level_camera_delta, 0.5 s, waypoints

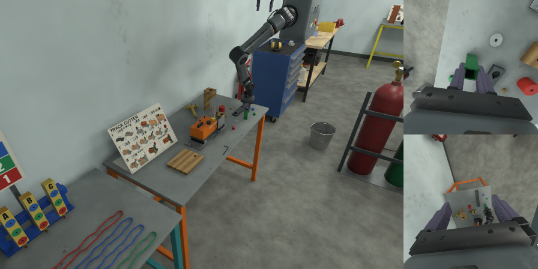R 488 352 2229, 0 100 0, 84 0 -55, 94. L 339 999 1774, 0 100 0, -93 0 37, 29. Base. Camera 1079, -1 57 82, 100 1 0

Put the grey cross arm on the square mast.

R500500500 L388374443500509500471 B500500500
